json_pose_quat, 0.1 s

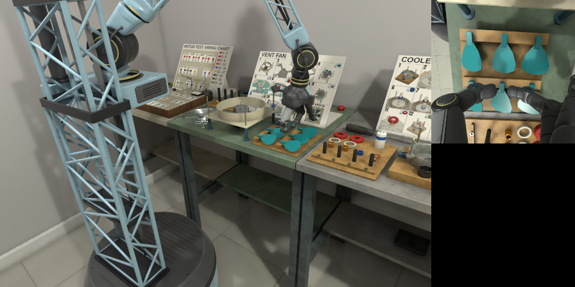R 415 -493 852, 1 14 -99, 100 -8 0, 17, tips 0 -23 158, 30 125 157, 0 17 160, -30 125 157. Camera -541 -923 1322, 68 58 -45, 61 -79 -8
{"arm": {"position": [0.415, -0.493, 0.852], "rotation": [0.050, -0.731, -0.678, -0.052], "gripper": 0.017, "thumb": [0.000, -0.023, 0.158], "index": [0.030, 0.125, 0.157], "middle": [0.000, 0.017, 0.160], "ring": [-0.030, 0.125, 0.157]}}

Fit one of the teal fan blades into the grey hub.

{"arm": {"position": [0.415, -0.495, 0.838], "rotation": [0.050, -0.734, -0.675, -0.052], "gripper": 0.013, "thumb": [0.000, -0.021, 0.157], "index": [0.030, 0.124, 0.158], "middle": [0.000, 0.014, 0.159], "ring": [-0.030, 0.124, 0.157]}}
